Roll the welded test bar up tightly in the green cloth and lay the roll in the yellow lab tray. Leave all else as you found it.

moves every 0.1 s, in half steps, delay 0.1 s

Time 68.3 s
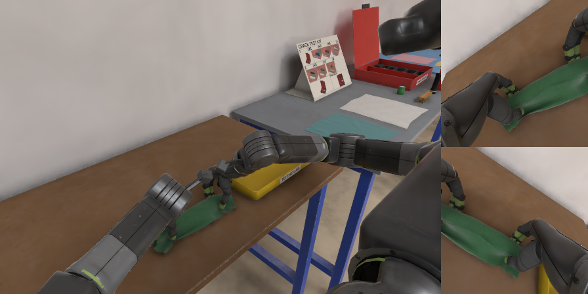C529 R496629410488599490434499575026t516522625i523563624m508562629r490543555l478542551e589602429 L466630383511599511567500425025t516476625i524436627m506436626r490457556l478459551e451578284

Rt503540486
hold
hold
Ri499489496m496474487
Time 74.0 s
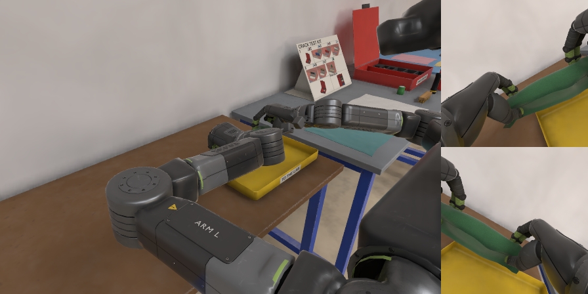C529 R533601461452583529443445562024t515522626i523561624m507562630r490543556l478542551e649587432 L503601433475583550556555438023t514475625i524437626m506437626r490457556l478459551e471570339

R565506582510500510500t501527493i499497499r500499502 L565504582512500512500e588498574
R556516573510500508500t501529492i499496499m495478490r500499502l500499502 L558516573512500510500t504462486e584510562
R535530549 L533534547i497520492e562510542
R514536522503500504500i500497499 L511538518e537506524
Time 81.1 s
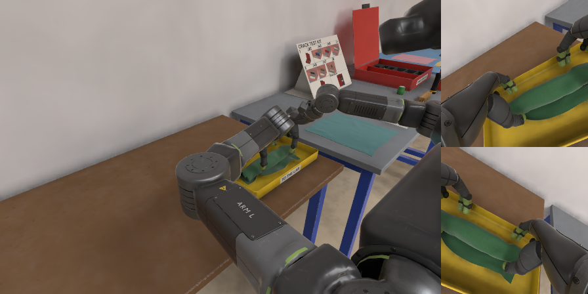C529 R555623473485598486433500574055t515511625i524581625m507580626r490540566l478539559e651581432 L527623447514598513568500427053t515488624i523421625m506419626r490460566l478461560e492576356

R502524498t501505499i500493499m500496498r500500499 L500524498t500496500
R503524495t500500499i500498500m500498499r500500501 L501524496i500502500
R503518495t500504500m500498500 L501518496t501489499i500506500m500506499r500499498l501500498
R501510496t500507499i500497500m500497500r500500501 L503512495t500498500i500501500m500502499r500499500l501500500
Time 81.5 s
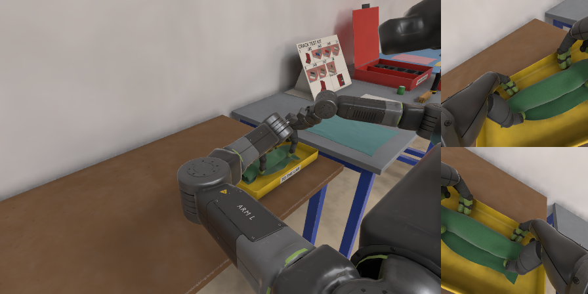C529 R555628473485598486432500574047t515515624i524576625m506577625r490540566l478539559e651582431 L527628448514598514568500427046t515484624i523423625m506422626r490460566l478461560e492579356

R501504496t501516498i499492499m500492499r500500497l501501498 L501506496t500501500i500499500m500499500r500500501
Rt500501500i500501500m500501500r500500499l501500500 Lr500500501l500500501
R500500498t500495501l500500501
Rr500500502
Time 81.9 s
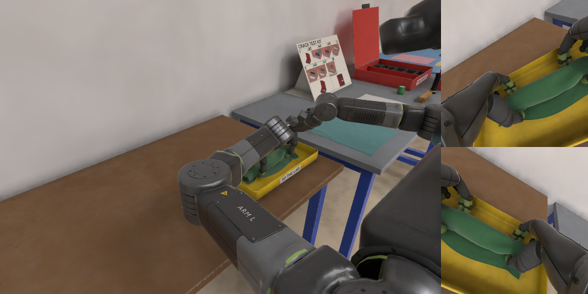C529 R555629473485598486432500574036t516523624i523574625m507574624r490540565l479539558e652583431 L527629447514598514568501427044t515483624i524423625m506424625r490460566l479461560e492580356

Rm500504501r500500501 Lm501497501
Rm500504501
hold
R500498498t500506500i500496500m500497501e500492502 L500498498t500495500i500504500m500503501
R499496496i500495500 L502496498m500504500
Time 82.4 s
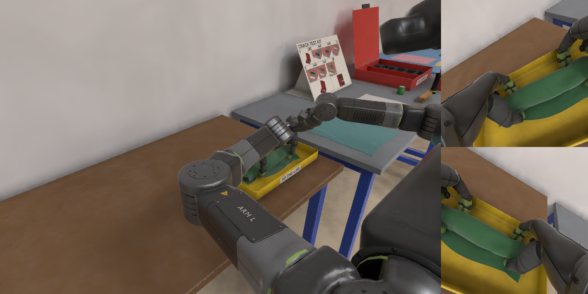C529 R555629473485598486432500574045t515517625i524577625m507576625r490540566l478539560e652582431 L527629447514598514568501427044t515483624i523424625m507424625r490459566l479461560e492580356

R501494496m500496501 L502494498t500495500i500504500m500504500
Rt500505500i500495500m500495500 L503494495t500496500i500504500m500505500
Rt500505500i500495500m500495500 Lt500496500i500504500m500505500
Rm500494500 Lt500496500i500504500
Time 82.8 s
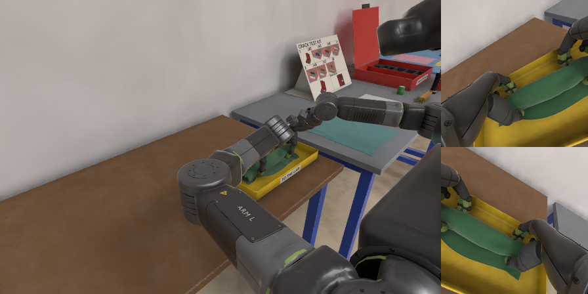C529 R555629473485598486432500574032t515524625i524570625m507571625r490540566l478539560e652582431 L528629447514598514568500427033t515477624i523429625m507429625r490459566l479461560e492580356

Rt500505500i500495500m500495500 Lt500496500i500504500m500505500
Rt500505500i500495500m500495500 Lt500496500i500504500m500505500
Rt500506500i500495500m500494500 Lt500495500i500504500m500506500
R499496496t500507500i500494500 Lt500495500i500505500m500506499
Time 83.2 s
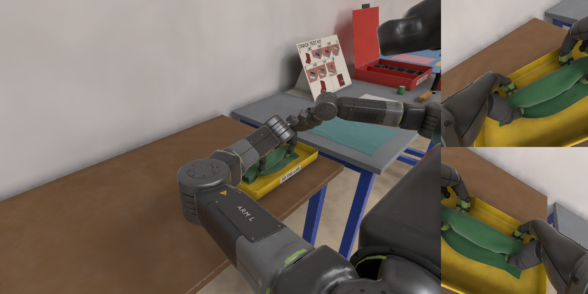C529 R555629473485598486432500574027t515526625i524567626m507567626r490540566l478539560e652582431 L527629447514598514568500427027t515474625i524433625m507432626r490459566l479461560e492580356

Rt500503499i500493500m500493499 Li500505500m499507499
Ri500492499m500498498 Lt500498500i500506500m499503499
Rt501517496i499492498m499492497r500500499l501500499 Li500507499
Rt502530492i497488496m499488495r500500497l501500497 Li500508499
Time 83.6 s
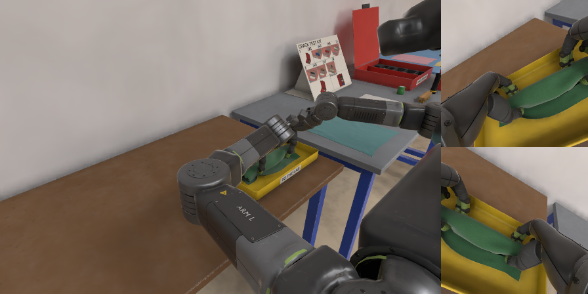C529 R555629473485598486432500574027t515523626i525564627m507564626r490540566l478539560e652582431 L527629447514598514568500427026t515475625i524435626m506434626r490459566l479461560e492580356

Rt504540485i496483493m499483493 Lt500492498i499505498m500504498
Ri497482493r500500497 Lt501480495i498511497m500509497r500500498l500500498
Rt504540484r500500497l501500497 Lt502468489i497516494m500514494r500500497
Lt503464486i497519493m499517493l501500497
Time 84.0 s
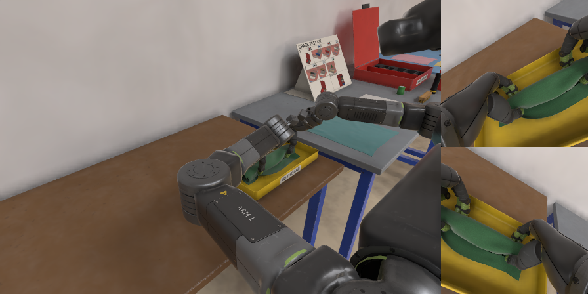C529 R555629473485598486432500574025t515525626i524565626m507565626r490540563l479539557e652582431 L528629447514598514568500427025t515475625i524435626m506435626r490459565l479461559e492580356

Rt504539485r500500497 Lr500500497
Rr500500497l500500498 Lr500500497l501499497
Rl500500498
Rr500501497l500500498 Lr500500497l500500498
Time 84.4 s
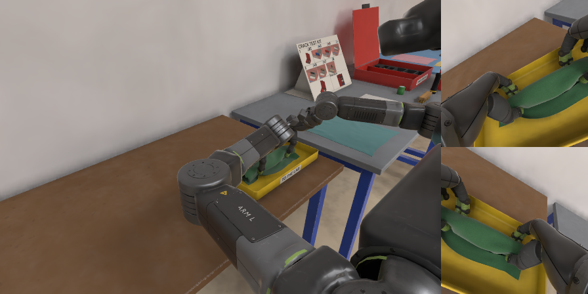C529 R555629473485598486432500574025t515526626i524565626m507566626r490540559l479539554e652582431 L528629447514598514568500427025t515474625i524434626m506434626r490460561l479460556e492580356

Rl500501498 Ll500500498
R502496498 L500492498r500500497l500500498
R499490496r499501499 L499486496l500499498
R499482496l500501499 L499480496r500499498l500499498
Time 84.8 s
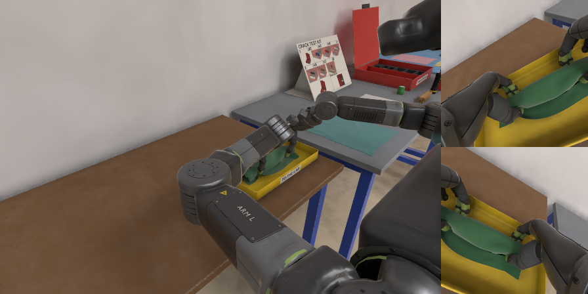C529 R555628473485598486432500574025t515526626i524565626m507566626r490541557l479540552e652582431 L528629447514598513568500427025t516474625i525434626m506434626r490460559l479460553e492580356

R499474496r499501499 L499474496502500500500i497520493m500518492
R500468498505500503500r500502499 L500468498504502501500l500499499
R498468498507500505500l500501500 L498466498507500505500r499499499l500499499
R498476500505500505500 L498470498507500505500
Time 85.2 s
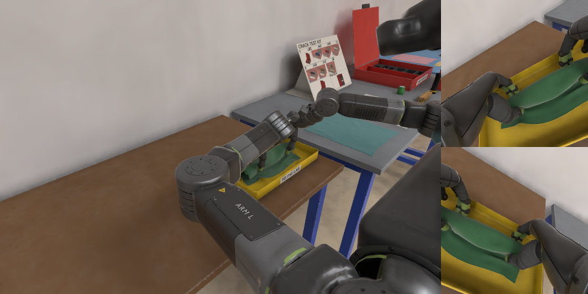C529 R555625473484598487432499574025t515526626i524565626m507565626r490542556l478541551e652581431 L527625447514598515568502427024t516474625i525435626m507434626r491459557l478459551e491578356

R498484500503500504500 Lr499499499
Lr500498499
hold
Lt503464486
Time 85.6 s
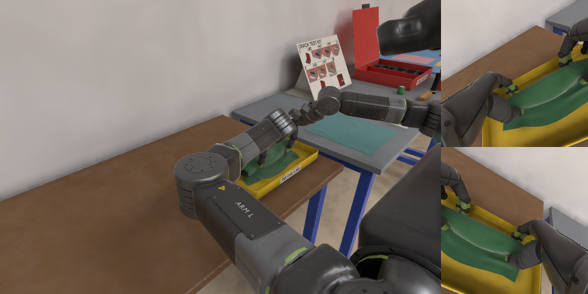C529 R554623473483598488432497574025t515526626i524565626m507565626r490543556l478542551e653580431 L527623447512598517568504427024t515474625i525435626m507434626r490457556l478458551e491576356

Lm498518492
R500488498503500504500 L500490498502500502500
R496476503510500508500 L496478501507500507500i496520493
R495462507515500514500 L492464503515500514500
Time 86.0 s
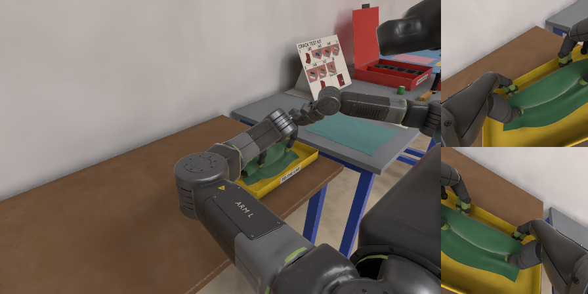C529 R554623473482598489432495574025t515525626i524565626m507565626r490543556l478542551e653580431 L527622448511598518568506427024t515474625i525436626m506434626r490457556l478458551e491576356

R492452510519500517500 L489452508520500519500
R488448512522500520500 L486450511522500520500
R481450520524500522500 L479454518522500520500
R476458525522500520500m498482492 L474460523522500520500
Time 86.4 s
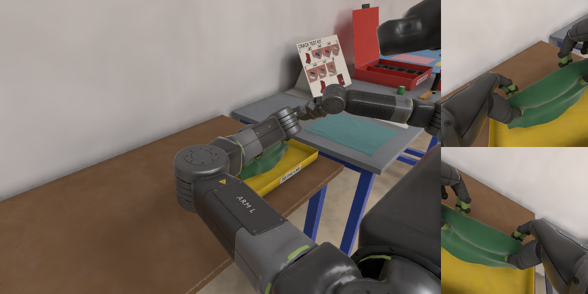C529 R552615476470595502434478572025t515525626i524565626m507565626r490543556l478542551e656580430 L525614451499595530566523429024t515475625i525436626m506435626r490457556l478458551e490572356

R474468525519500517500 L472470523519500517500
R479476520517500513500 L477476518517500513500
R488484510510500508500 L487486508
hold
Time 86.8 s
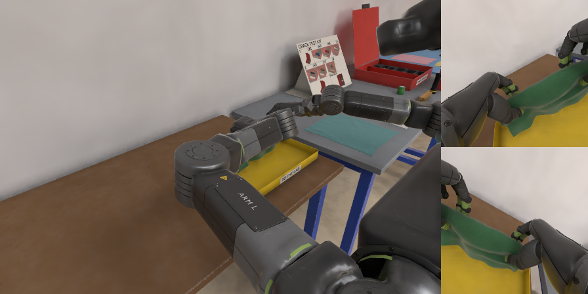C529 R547610481460591513437463568025t515525626i524564626m506564626r490543556l478542551e655581430 L519609456489590541563538432024t515475625i525436626m506435626r490457556l478458551e490570356

L499494496m499518492
Rt504540484 L499494496500500502500
hold
hold
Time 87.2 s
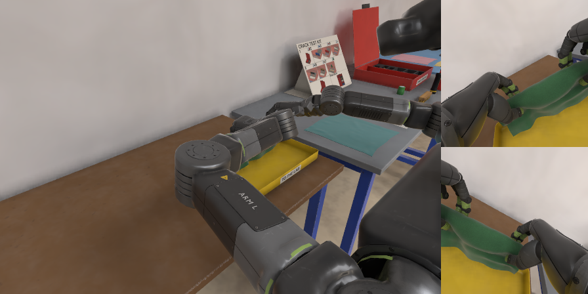C529 R546610481460591514437462568025t515525626i524564626m506564626r490543556l478542551e655581430 L519609456489590542562539432024t515475625i525437626m505436626r490457556l478458551e491570356

hold
hold
hold
hold
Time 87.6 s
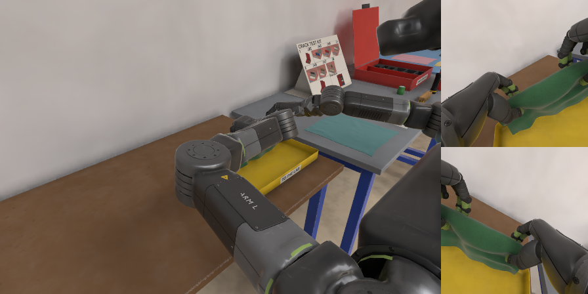C529 R546610482460590514437462568025t514525626i524564626m506564626r490543556l478542551e655581430 L519609456488590542562539432024t515475625i525437626m505436626r490457556l478458551e491570356

hold
hold
R505506495 L503508491
R510520488 L510522486
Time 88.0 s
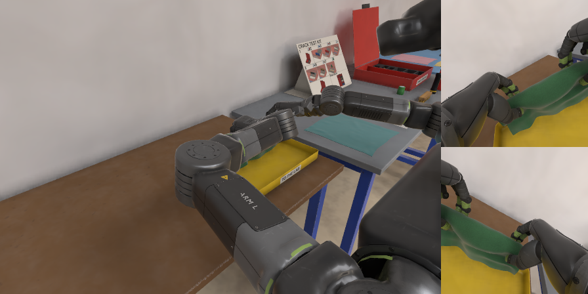C529 R547610482460590514437462568025t514525626i524564626m506564626r490543556l478542551e655581430 L519609456488590542562539432024t515475625i525437626m505436626r490457556l478458551e491570356

R522530478498502498500 L518532476497500496500
R531528470495502495500 L527528469495500495500
R532526466490500492500 L530528464490500492500e502524500
R531526466485500486500 L530528462486500488500e502524500
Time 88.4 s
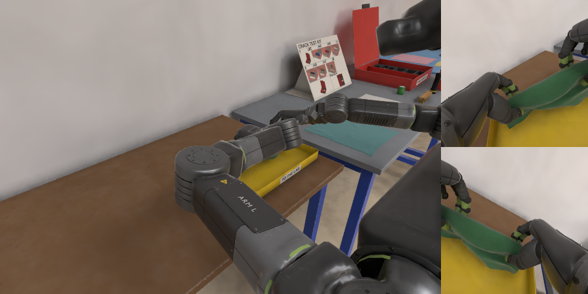C529 R551616477462592512437465569025t514525626i524564626m506564626r490543556l478542551e659582428 L524616452491591540563536432024t515475625i525437626m505436626r490457556l478458551e490573356

R527528469483500483500 L526528465483500483500e502520500
R527530471480500479500 L525530469478500480500
R524528475476500478500m499482492 L520528474476500478500
R518526478473500476500 L516526477475500476500
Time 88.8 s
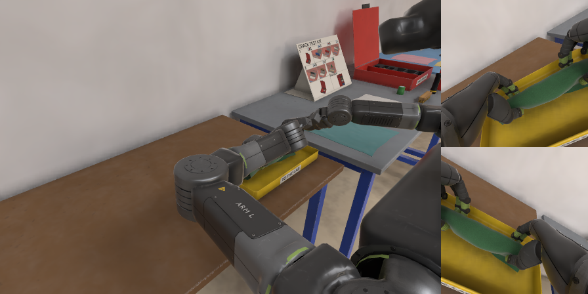C529 R557624470474597498433484573025t514525626i524564626m506564626r490543556l478542551e660580427 L530624445504597525567516427024t515475625i525437626m505436626r490457556l478458551e490578355

R512522486478500480500 L511522484478500480500
R506516491485500484500 L504518489485500486500
R503506495492500491500 L503508493493500493500
hold
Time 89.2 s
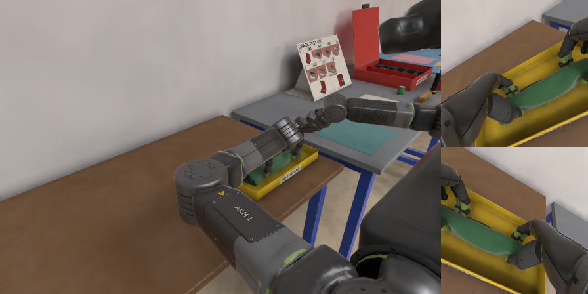C529 R559628468484598486432500574025t514525626i524564626m506565626r490543556l478542551e657581429 L532628443514598515568501427024t515475625i525437626m505436626r490457556l478458551e491580355

hold
hold
hold
hold
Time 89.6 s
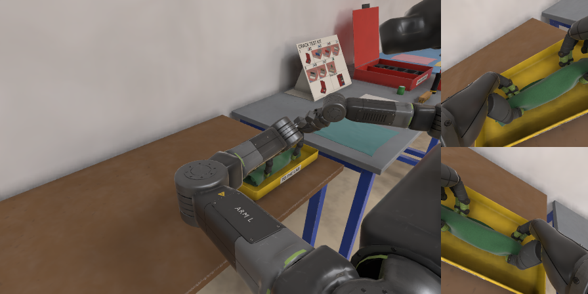C529 R559628468485598486432500574025t514525626i524564626m506565626r490543556l478542551e657581429 L532628443515598514568500427024t515475625i525437626m505436626r490457556l478458551e491580355

hold
hold
L500494498
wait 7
Rt504538485 L500498498i496518494
Rt503532489i498488496m499487494r500500501l500500501 Lt503470490i497513496m500512494r500501501l500501501
Rt501509497i499503500m500503498r500497503l500500503 L500500498t501491497i499497499m501497498r500502503
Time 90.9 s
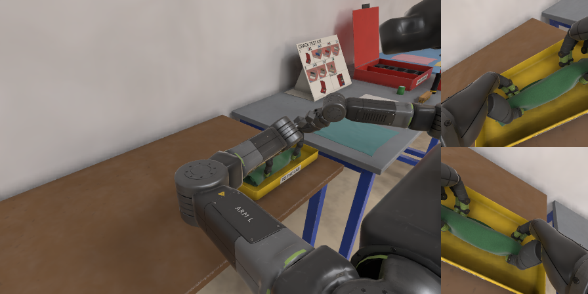C529 R559628468485598486432500574025t514525626i524564626m506565626r490543556l478542551e657581429 L532628443515598514568500427024t515475625i525437626m505436626r490457556l478458551e491580355

Rt501487499i499515500m500512499r500497506l501498507 Lt500513500i500482500m501484499r500504507l501502505
Rt501481499i501520500m500519499r500499505l501497507 Lt500519499m501482499r500502506l501502507
Rt500477499i500520499m500520500r500500504l501498505 Lt500523499i500480499m501481500
Rt500489499i500510499m500511500r500500502 Lt500511499i500490499m500490500r500500502
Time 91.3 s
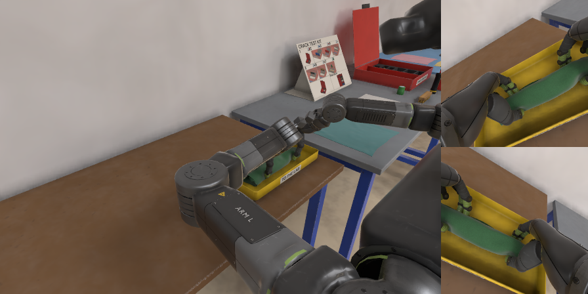C529 R559629468485598486432500574044t515518625i524577626m506576625r490540561l479540557e657581429 L532628443515598514568500427045t515483625i524423626m506423625r490460562l479460555e491580355

Rr500500502l500500501 Lt500503500i500495499m500496500r500500502l500500502
Rt500501500i500499500r500500502 Lr500500502
Rr500500502 Lr500500502
R500494498r500500502 L499496496t500499500r500500502
R500492498 L499494496
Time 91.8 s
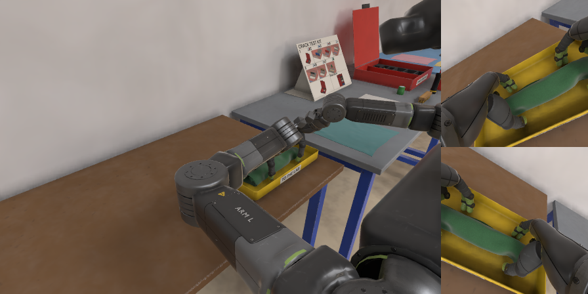C529 R559628468485598486432500574065t515507624i524586625m506587625r490540565l478539559e657581429 L532628443514598514568501427065t515493624i524413625m506413625r490460565l478461559e491580355

R500492498 L500492498
R499488496 L500488498
R499484496 L500484498
R500476498 L499478496
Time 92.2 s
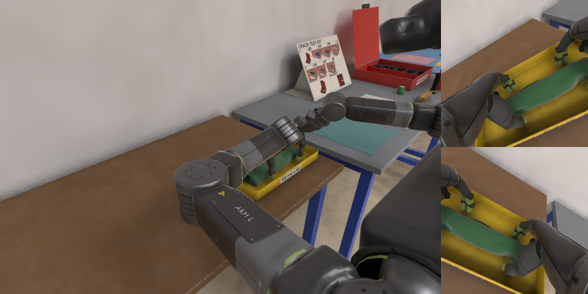C529 R559627468485598486432500574065t515507624i524586625m506587625r490540566l478539559e657581429 L532627443514598514568501427064t515493624i524413625m506413625r490460566l479461559e491579355

R500472498 L499472496
R500476498 L499476496
L500486498
hold
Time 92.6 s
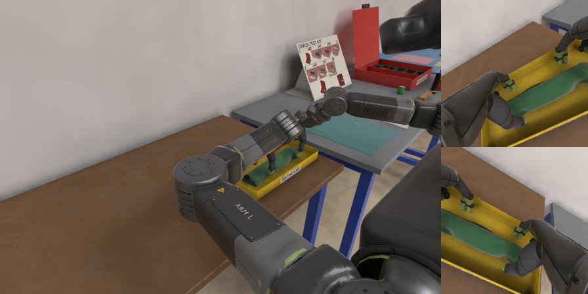C529 R559623468485598486432500574065t515507624i524586625m506587625r490540566l478539559e657580429 L532623443515598514568501427064t515493624i524413625m506413625r490460566l479461559e490577355

hold
hold
R503460493 L501460494
R506424491 L506422489e500448502
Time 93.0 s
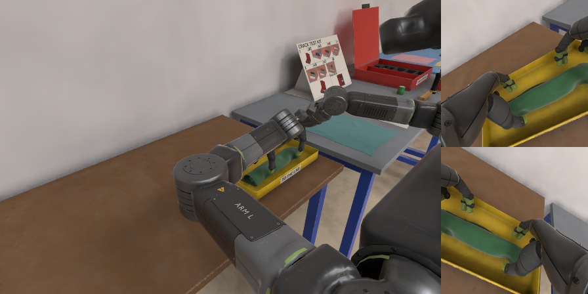C529 R559623468485598486432501574065t515507624i524586625m506587625r490540566l478539559e657580429 L532623443514598514568500427064t515493624i524413625m506413625r490460566l479461559e491577355

R520396484504500497500 L512396477498500502500e505420503
R532398474505500495500 L520398464495500505500e508416501
R543396466507500493500 L526398453493500507500e511406494
R543404466507500493500 L527406448493500507500e514404489
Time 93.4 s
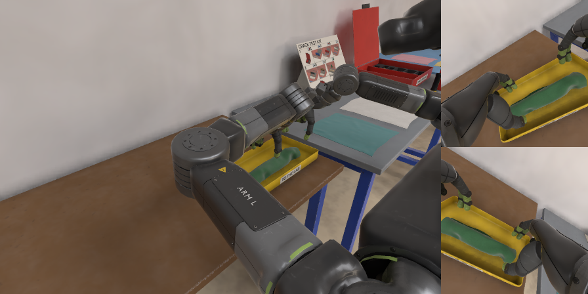C529 R564604465487598488433500574065t515507624i524586625m506587625r490540566l478539559e659576428 L535603438512598512568501427064t515493624i524413625m506413625r490460566l479461559e490564355

R528436477 L518438462495500505500e513434492
R512474488 L507474482
hold
R498500500500500498500
